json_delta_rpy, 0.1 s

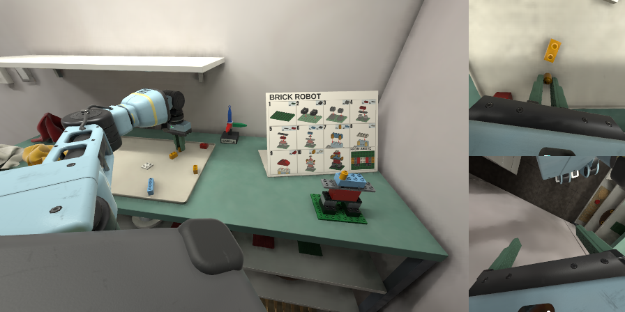R 270 -310 326, 0 0 -100, 0 100 0, 110. L 307 789 23, -2 0 -100, -62 78 1, 15. Base. Head 60 33. Camera 180 77 422, 41 73 -55, 87 -49 0

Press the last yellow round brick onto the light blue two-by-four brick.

{"left": {"grip": 0.00}}
